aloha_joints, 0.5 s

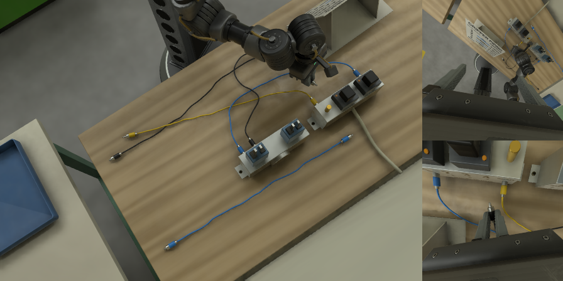R joints 10 -5 5 99 -55 -98 57, 487 -198 68, 22 -3 -97, -14 -99 0, 12. L joints 147 -3 -122 93 -49 55 -169, 457 1 571, 0 0 -100, 0 -100 0, 110. Torso joints 941. Base. Camera 535 -691 1111, -19 18 -96, 87 48 -8
[2.574, -0.061, -2.131, 1.623, -0.856, 0.968, -2.957, 1.00, 0.170, -0.093, 0.091, 1.720, -0.957, -1.718, 0.994, 0.11, 0.941, 0.000, 0.000, 0.000]

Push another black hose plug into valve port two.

[2.574, -0.061, -2.131, 1.623, -0.856, 0.968, -2.956, 1.00, 0.255, -0.072, 0.030, 1.569, -0.882, -1.675, 1.077, 0.00, 0.941, 0.000, 0.000, 0.000]
